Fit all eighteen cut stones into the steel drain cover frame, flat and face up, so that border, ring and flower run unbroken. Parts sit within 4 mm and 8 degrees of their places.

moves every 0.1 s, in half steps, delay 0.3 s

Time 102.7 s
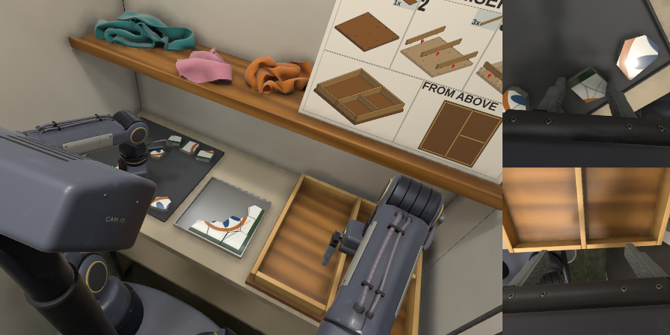C545 R568642317500600500591500458110e526604254 L440680393500600501531500405058e391601335

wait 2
L501498498
L501494498
L500490500
L500486500
L507482498
L518480497500498500500
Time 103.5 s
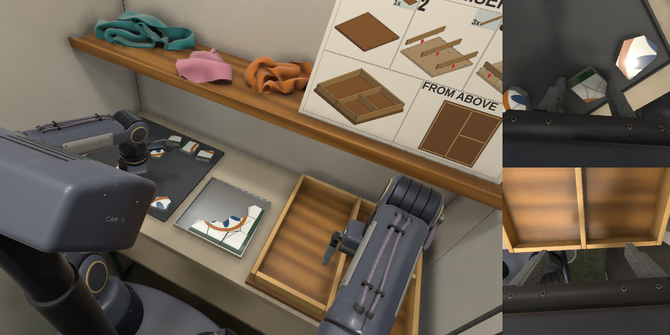C545 R568642317500600500591500458110e526604254 L440679393500600500531500405058e391601335

L547486497
L575492497500496500500
L593496497498496499500
L598498498498496499500
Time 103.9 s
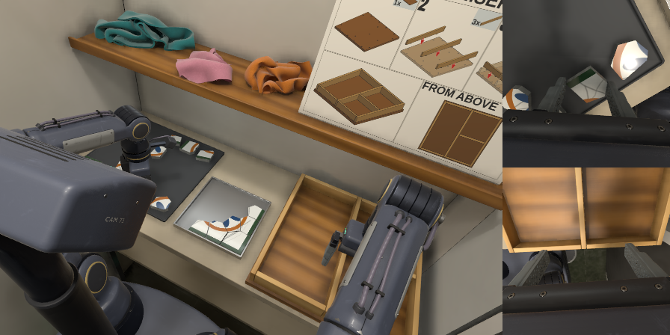C545 R568642317500600500591500458110e526604254 L443676393500600501532500405058e391601335

L601496498501496498500
L602496496501496498500
L603498495501494498500
L600502495
